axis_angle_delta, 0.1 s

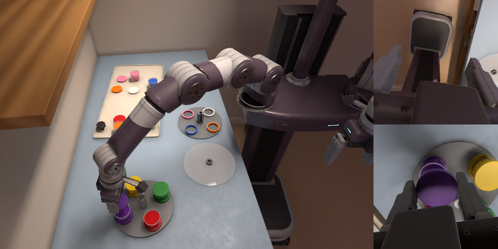R 369 -658 122, -1 -12 -99, -100 6 1, 58. L 351 -7 323, 0 0 -100, 0 -100 0, 94. Base. Camera 745 -434 853, -70 0 -72, 0 100 0

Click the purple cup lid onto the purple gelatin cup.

right position: 0.8 -0.1 -0.8; rotation: -0.35 -0.81 0.47 0.5; gripper: 4.4
left position: 0.0 0.0 0.0
base: 0.0 0.0 0.0
